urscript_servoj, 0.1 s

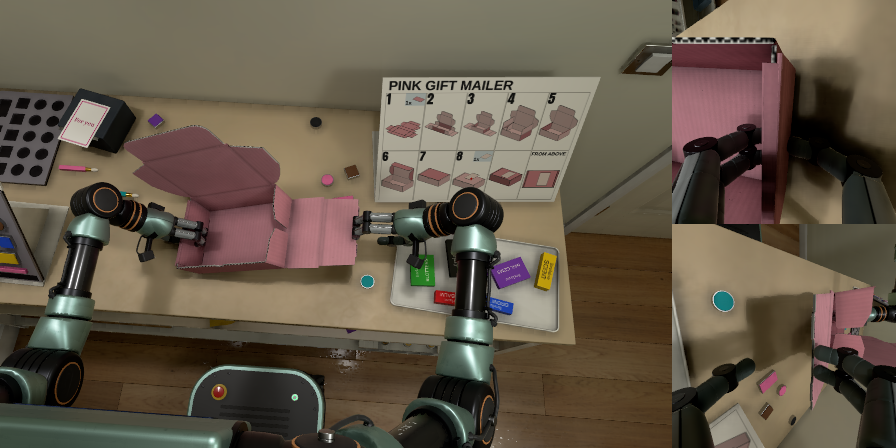R joints 11 35 83 80 -96 -89, 467 -291 123, 1 72 -69, 0 69 72, 59, tips 0 -38 137, 12 38 138, -12 38 138. L joints 9 -2 83 35 -93 -88, 465 82 19, -2 -60 -80, 0 80 -60, 5, tips 0 11 129, 12 -12 129, -12 -12 130. Torso joints 766. Base. Camera 165 -245 1004, 34 2 -94, 7 -100 0
servoj([0.1917, 0.6040, 1.4501, 1.4001, -1.6772, -1.5531]) # right
rq_move(135) # right
set_thumb([0.000, -0.038, 0.137]) # right
set_index([0.012, 0.038, 0.138]) # right
set_middle([-0.012, 0.038, 0.138]) # right
servoj([0.1641, -0.0332, 1.4431, 0.6187, -1.6151, -1.5430]) # left
rq_move(244) # left
set_thumb([0.000, 0.011, 0.129]) # left
set_index([0.012, -0.012, 0.129]) # left
set_middle([-0.012, -0.012, 0.130]) # left
set_torso([0.766])
set_base([0.000, 0.000, 0.0000])

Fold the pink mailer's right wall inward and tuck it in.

servoj([0.1877, 0.5916, 1.5048, 1.3934, -1.6832, -1.4886]) # right
set_thumb([0.000, -0.039, 0.138]) # right
set_middle([-0.012, 0.037, 0.138]) # right
servoj([0.1661, -0.0306, 1.4281, 0.6245, -1.6085, -1.5483]) # left
rq_move(255) # left
set_thumb([0.000, -0.002, 0.119]) # left
set_index([0.012, -0.001, 0.125]) # left
set_middle([-0.012, -0.003, 0.127]) # left
